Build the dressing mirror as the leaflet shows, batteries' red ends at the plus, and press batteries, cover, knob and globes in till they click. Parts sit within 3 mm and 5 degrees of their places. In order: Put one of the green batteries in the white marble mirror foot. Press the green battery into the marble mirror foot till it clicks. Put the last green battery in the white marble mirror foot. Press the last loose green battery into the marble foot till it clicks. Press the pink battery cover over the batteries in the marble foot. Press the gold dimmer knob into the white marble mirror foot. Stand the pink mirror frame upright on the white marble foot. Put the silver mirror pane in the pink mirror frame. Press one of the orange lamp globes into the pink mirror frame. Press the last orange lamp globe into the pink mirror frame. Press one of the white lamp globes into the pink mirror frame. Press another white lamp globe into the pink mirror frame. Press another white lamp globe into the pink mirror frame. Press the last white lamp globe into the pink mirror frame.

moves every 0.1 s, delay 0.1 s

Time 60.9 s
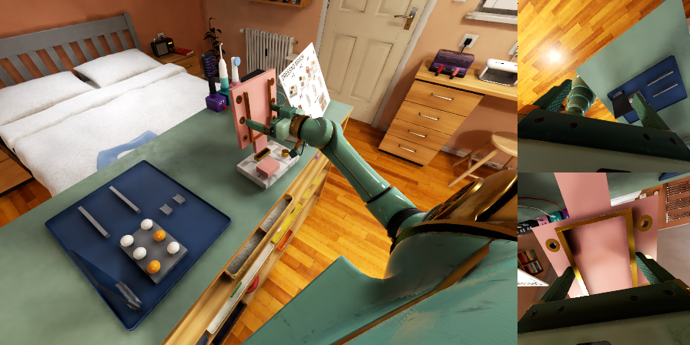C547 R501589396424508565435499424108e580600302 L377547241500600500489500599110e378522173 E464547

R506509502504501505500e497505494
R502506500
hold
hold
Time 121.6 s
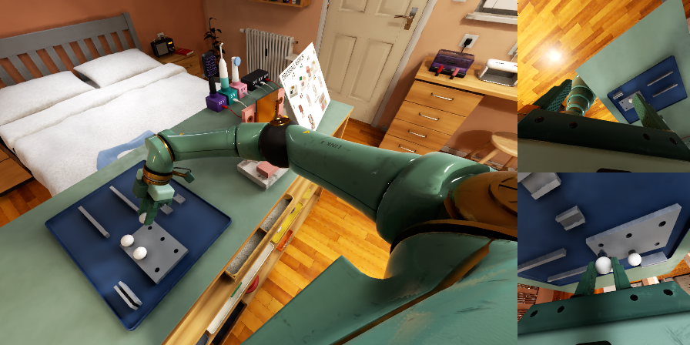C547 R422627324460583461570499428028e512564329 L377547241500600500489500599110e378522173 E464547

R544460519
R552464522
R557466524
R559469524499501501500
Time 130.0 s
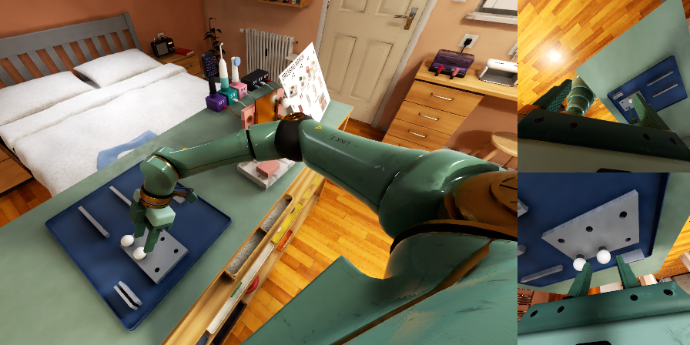C547 R427627306461583460570498429045e519564333 L377547241500600500489500599110e378522173 E464547

hold
hold
hold
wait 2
R498504497
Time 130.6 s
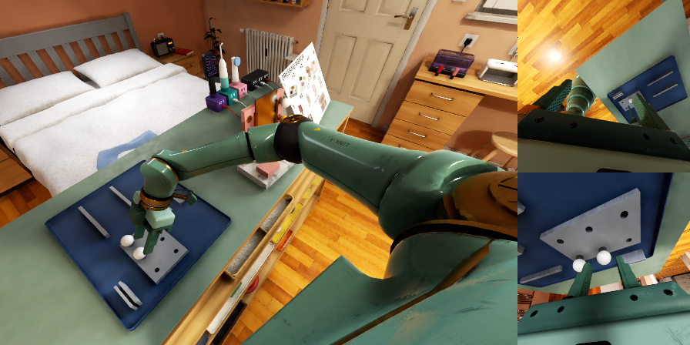C547 R427627306460583460570499428045e519565332 L377547241500600500489500599110e378522173 E464547

R495510494
R493513492
R492513492
R493512493
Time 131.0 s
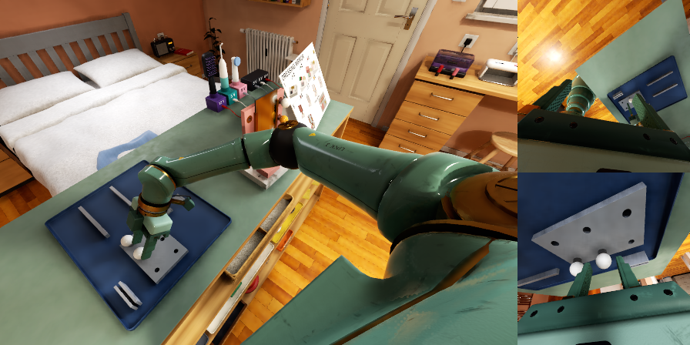C547 R424631304460583460570499428045e517567331 L377547241500600500489500599110e378522173 E464547

R496509495
R498504497
hold
hold
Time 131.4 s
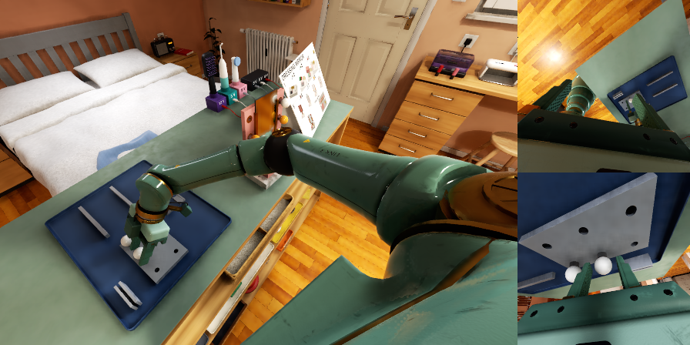C547 R422635302460583460570499428045e514569328 L377547241500600500489500599110e378522173 E464547

R501500500501500500460
R501500500501500500460
R500499500500500500460
R500499500500500500490
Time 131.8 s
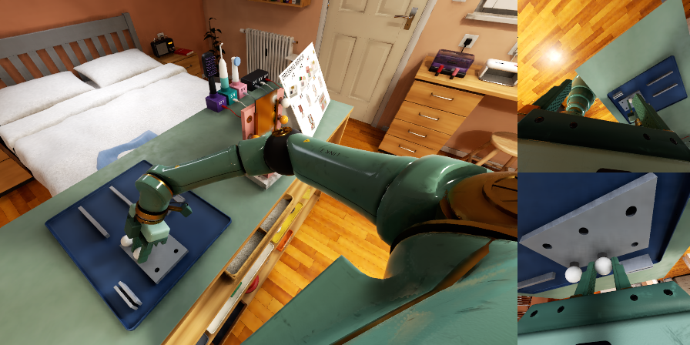C547 R423635302460583461570499428029e514569328 L377547241500600500489500599110e378522173 E464547

R500499499500500500490
R501500499500500500490
hold
hold
R500499500
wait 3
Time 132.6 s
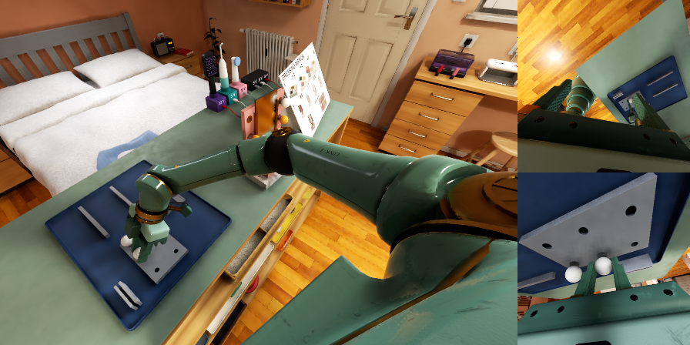C547 R423635302460583460570499428028e514569328 L377547241500600500489500599110e378522173 E464547

R500492499
R502483500
R511474508
R522471517
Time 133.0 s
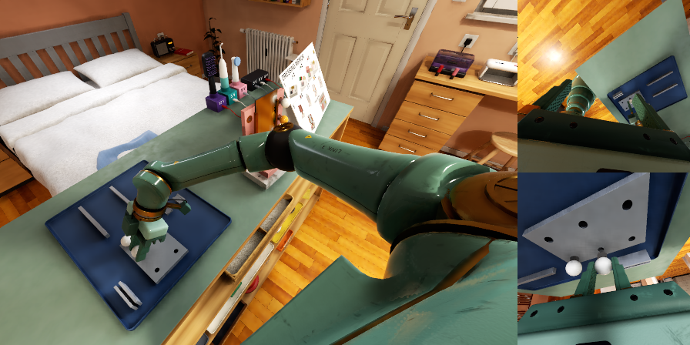C547 R423630302460583461570499428028e515567329 L377547241500600500489500599110e378522173 E464547

R538476528
R549484535500499501500
R553490540506495508500
R552494539514490516500
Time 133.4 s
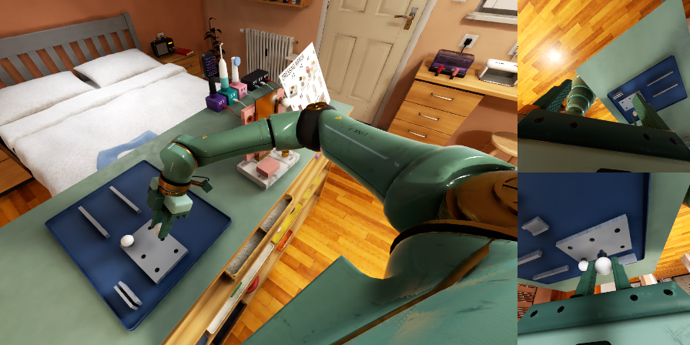C547 R436622312460583461570500428028e530561338 L377547241500600500489500599110e378522173 E464547

R548497538522486523500
R544497537528485526500
R542497535532485526500
R542496534534486524500e563495486
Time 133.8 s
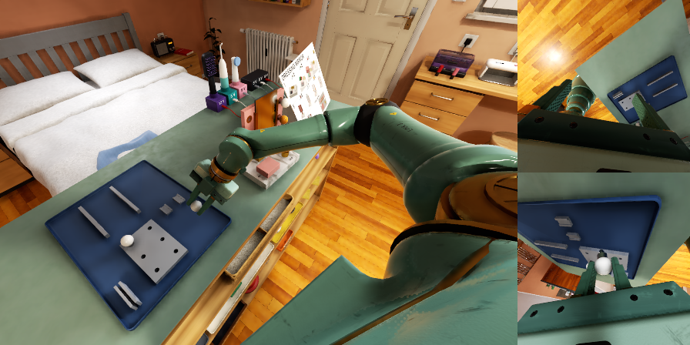C547 R459620330438576479574547452028e559560340 L377547241500600500489500599110e378522173 E464547

R543497533536487522500e558493482
R543497532536489519500e552492480
R534498526529493514500e534493485
R522499519520496509500e521495490
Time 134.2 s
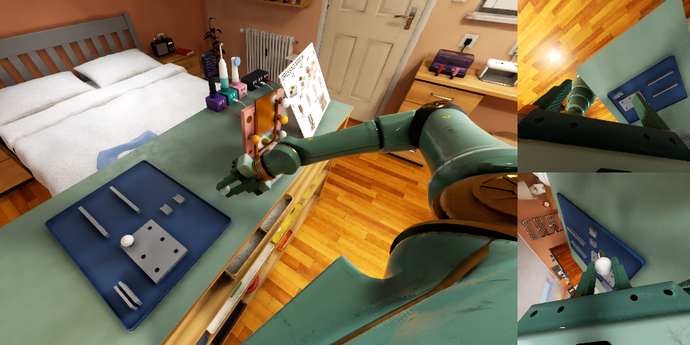C547 R475620342421562498562578492028e583558333 L377547241500600500489500599110e378522173 E464547

R515499514515497506500e512496494
R514499513514498505500e513502491
R515499513514498505500e516514485
R517500514514498505500e519523478
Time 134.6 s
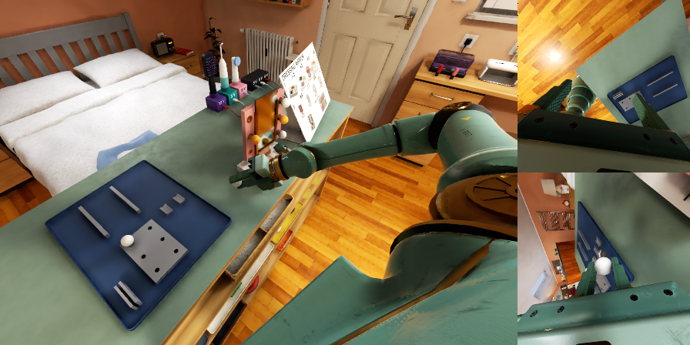C547 R483620350415551510552583518028e591557329 L377547241500600500489500599110e378522173 E464547

R520499517515499505500e520525475
R521498520516499505500e518523475
R522498521516499505500e515522475
R523497523516499504500e512521476
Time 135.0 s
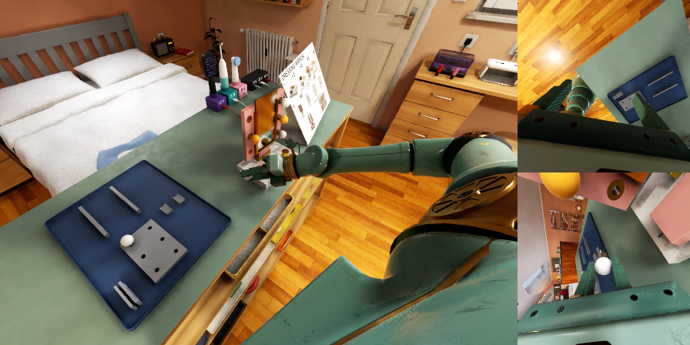C547 R492620357411542518546581537028e598566320 L377547241500600500489500599110e378522173 E464547

R527497530511500503500e507515483
R528497537
R518496534502500501500
R505497525
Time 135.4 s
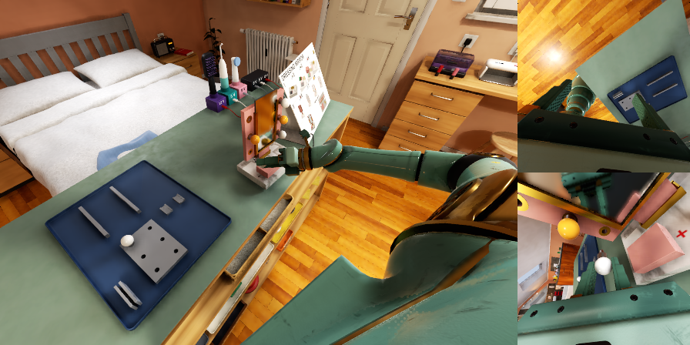C547 R501619368410537522543577546028e601572313 L377547241500600500489500599110e378522173 E464547

R498499514
R497500506
R498500502
hold
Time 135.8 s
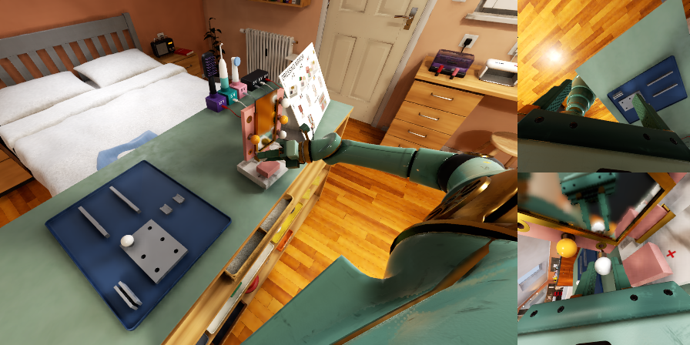C547 R502619376410536522543577547028e598573315 L377548241500600500489500599110e378522173 E464547

hold
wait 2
R495502501
R490505502
R487505504500501500500
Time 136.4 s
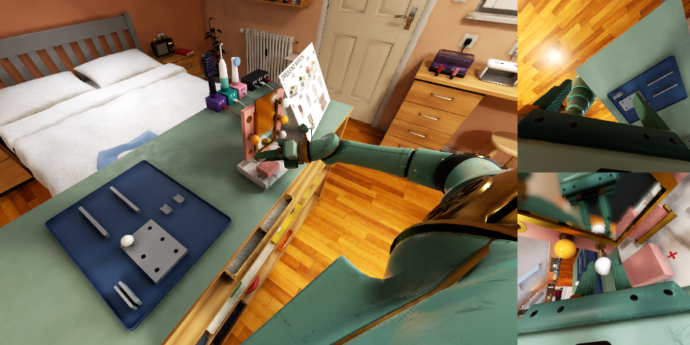C547 R500619376410536522543577547028e597574316 L377547241500600500489500599110e378522173 E464547

R487502507
R489500508499500499500
R490499508498500498500
R492499507
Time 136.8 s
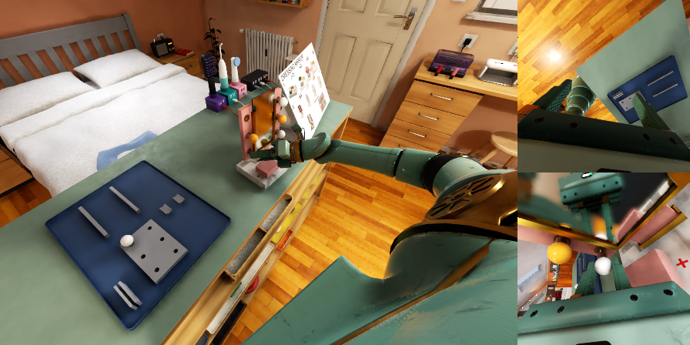C547 R496621378410538522544577546028e593576318 L377547241500600500489500599110e377522173 E464547

hold
R499500501502501501500
R501500498502500502500
R501500498502500502500
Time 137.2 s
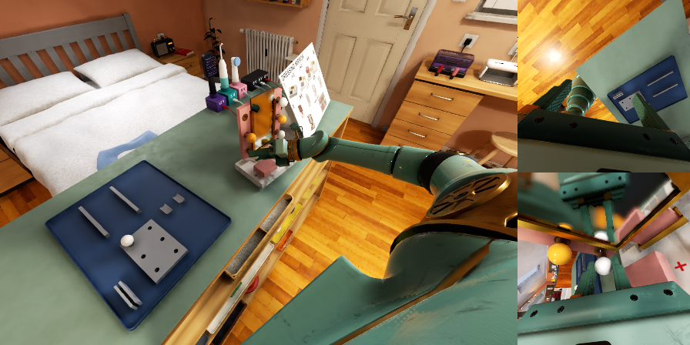C547 R495620379410538523544577547028e592575319 L377547241500600500489500599110e378522173 E464547

hold
hold
hold
R500499500
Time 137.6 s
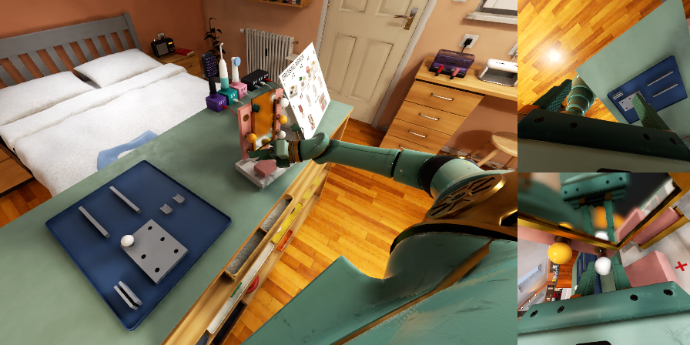C547 R495621379410536523543577547028e592577318 L377547241500600500489500599110e378522173 E464547

hold
hold
hold
hold
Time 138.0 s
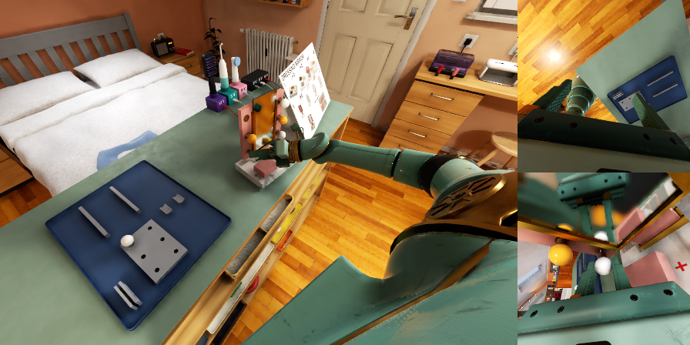C547 R495620379410536523543577547028e593577318 L377547241500600500489500599110e378522173 E464547

R503500498
R505500496
R506499495
R505499495
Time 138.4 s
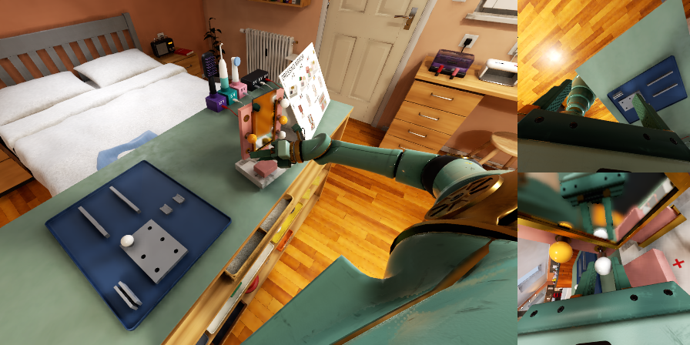C547 R497621378410536523543577547028e593576317 L377547241500600500489500599110e378522173 E464547

R503499497
R501500498
hold
hold
hold
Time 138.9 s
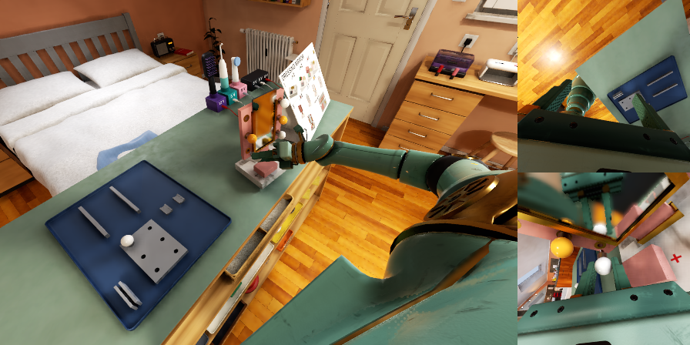C547 R498620377410536523543577547028e595576317 L377547241500600500489500599110e378522173 E464547

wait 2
R498499502499503500500
R494498505499505500500
R492498507499504500500
R492499508499502499500
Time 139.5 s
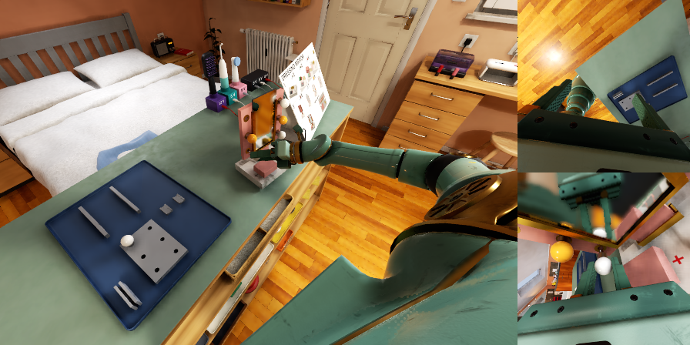C547 R496620378411536527545577545028e594575317 L377547241500600500489500599110e378522173 E464547

R493499508498501498500
R494498507
hold
hold
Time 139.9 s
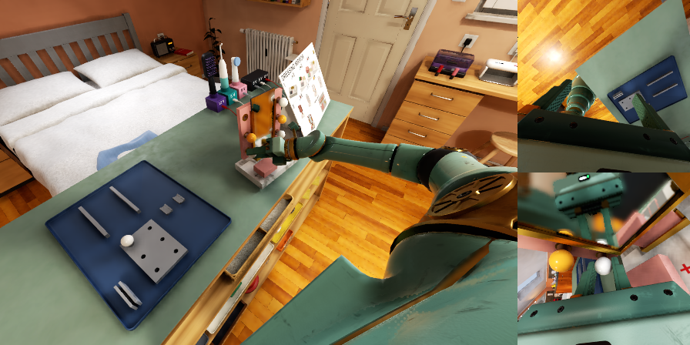C547 R493620381412539527547577542028e591574321 L377547241500600500489500599110e378522173 E464547

R499500502500501500500
hold
hold
R500500500502501501500
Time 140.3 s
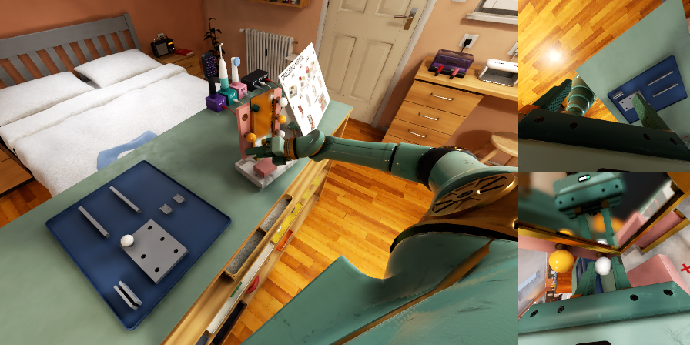C547 R493620381412539527547577542028e591574321 L377547241500600500489500599110e378522173 E464547

R502500498502500502500
R502500497502500502500
hold
hold
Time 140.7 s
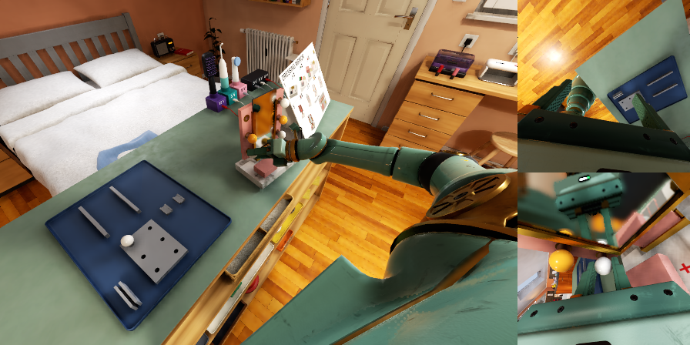C547 R494620380411536528546577544028e592576319 L377547241500600500489500599110e378522173 E464547

hold
hold
hold
R498499501499500499500
R497499502498500497500
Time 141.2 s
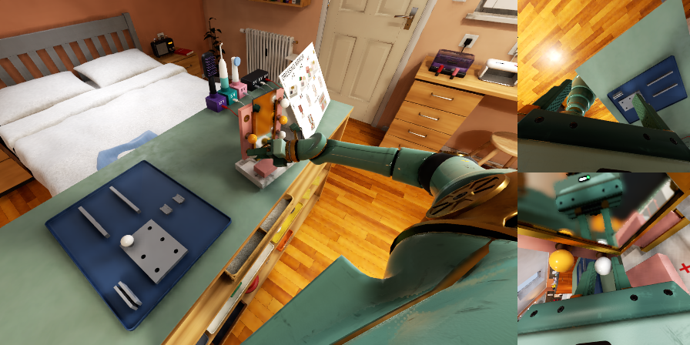C547 R494620380411536528545577544028e592576319 L377547241500600500489500599110e378522173 E464547

R497499502
hold
hold
R501500499501500501500
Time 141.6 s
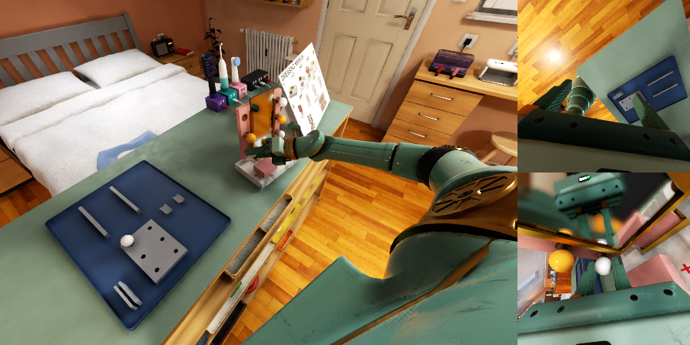C547 R493620380412539527547577543028e591574321 L377547241500600500489500599110e378522173 E464547

R502500497502500502500
R502500497502500502500
hold
hold
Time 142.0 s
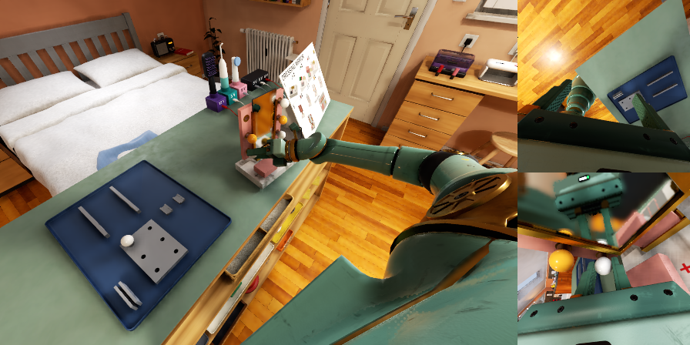C547 R494620380411537528546577544028e592576319 L377547241500600500489500599110e378522173 E464547

hold
hold
hold
R500500499500500500515
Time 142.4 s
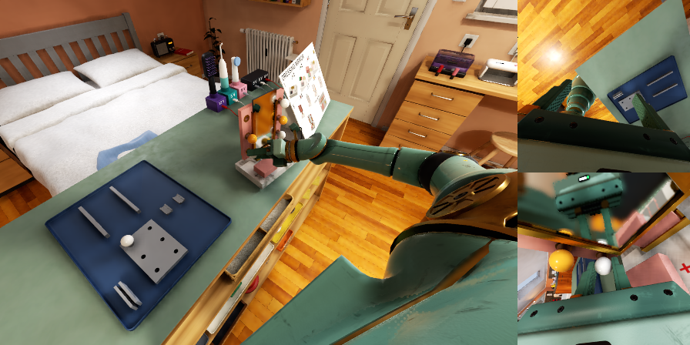C547 R494620380411537528546577545028e592576319 L377547241500600500489500599110e378522173 E464547

R500500499500500500514
hold
hold
R505498498
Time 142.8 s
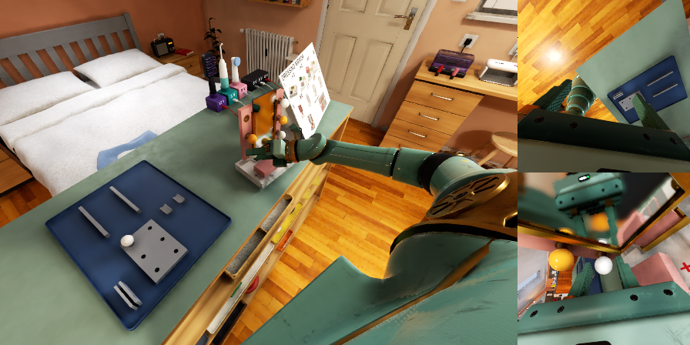C547 R494620380411537528546577545043e592576319 L377547241500600500489500599110e378522173 E464547

R513494494
R519492486
R521493476499500500500
R511496466492500499500
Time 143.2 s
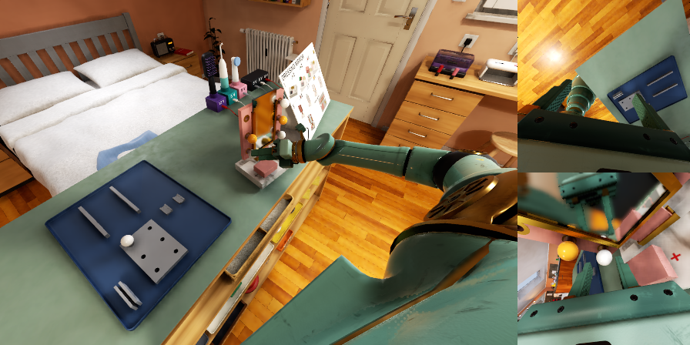C547 R499618376411537528546577544042e597573317 L377547241500600500489500599110e378522173 E464547

R494498458483500496500
R482500455476500495500e500466517
R481501462475502494500e493475518
R481503471476502493500e487487517
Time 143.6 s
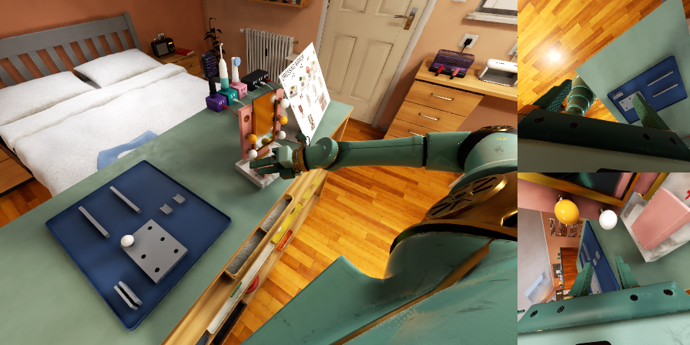C547 R497617359414547518550583524042e602561318 L377548241500600500489500599110e378522173 E464547

R480503477478502493500e485495515
R478503478477503492500e483503513
R469503473471506488500e473510517
R459502468465508484505e459515523
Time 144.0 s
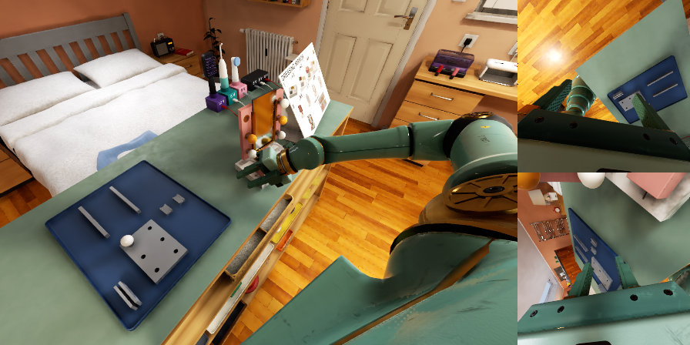C547 R488618349420560504560580494042e596558325 L377547241500600500489500599110e378522173 E464547

R453503470463511480500
R453504474463513476497
R453502476465514474500
R451502475467515472500
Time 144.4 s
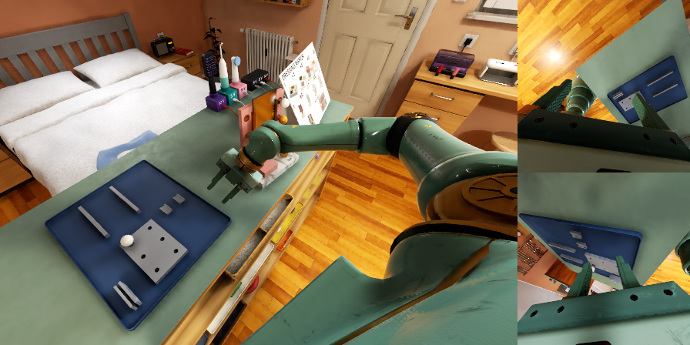C547 R468619337439577479574544448044e575565334 L377547241500600500489500599110e378521173 E464547

R444502476475513476500
R437502476483509482500
R434503475491505490500
R434504474
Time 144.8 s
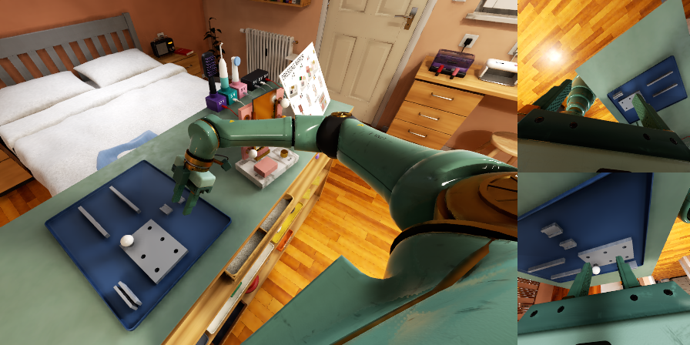C547 R444619327460582460570500429044e541567338 L377547241500600500489500599110e378521173 E464547

R438509475
R443514475
R459516480
R476513487
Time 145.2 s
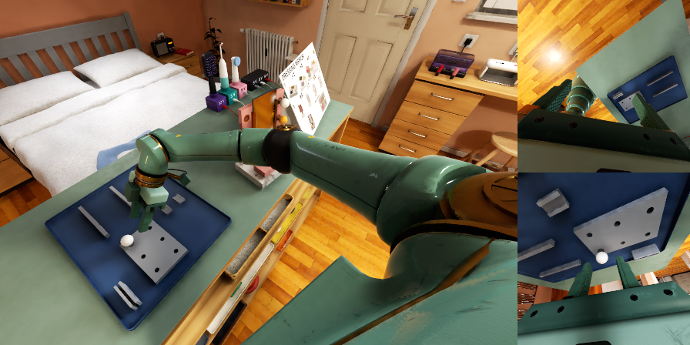C547 R419623317461583459570498429044e514568329 L377547241500600500489500599110e378521173 E464547

R489509494
R497505497
R499502498
R500501500
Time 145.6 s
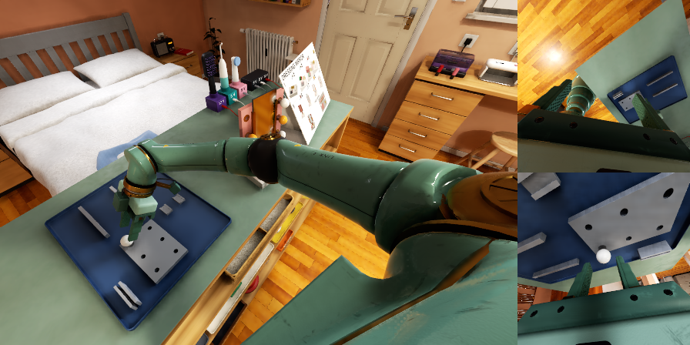C547 R414627314460583460570499428044e506569323 L377547241500600500489500599110e378521173 E464547

hold
hold
hold
R499505498
R497511497
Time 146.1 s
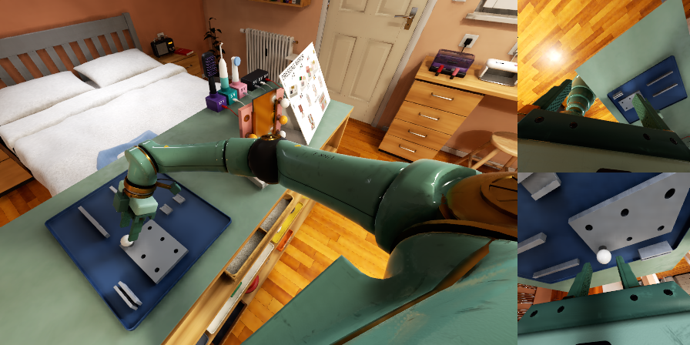C547 R414627314460582460570499428044e507569323 L377547241500600500489500599110e378522173 E464547

R496514495500500499500
R496513495
R496510495
R496508497
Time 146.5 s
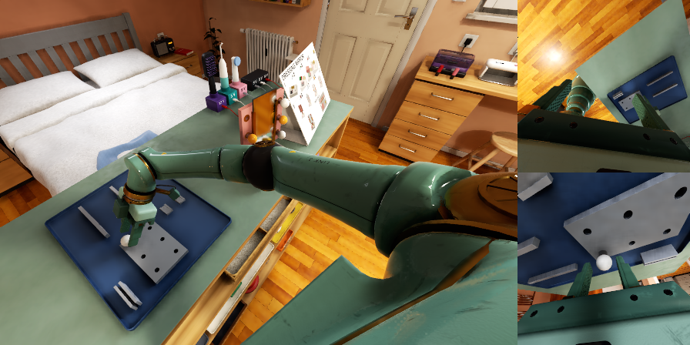C547 R413632312461583460570498428044e504571320 L377547241500600500489500599110e378522173 E464547

hold
hold
hold
R501500500501500500460
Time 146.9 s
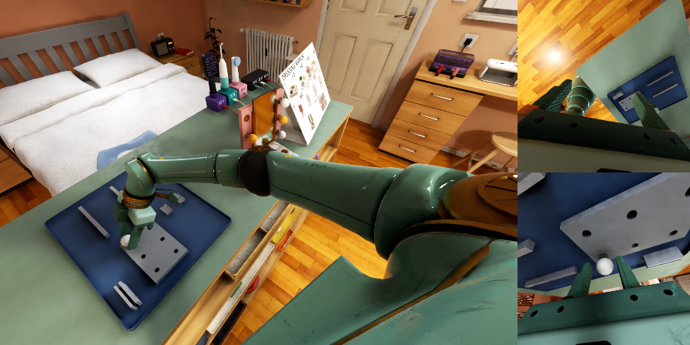C547 R412634312461583460570498428044e502572318 L377547241500600500489500599110e378522173 E464547

R500500500501500500460
R500499499500500500461
hold
hold
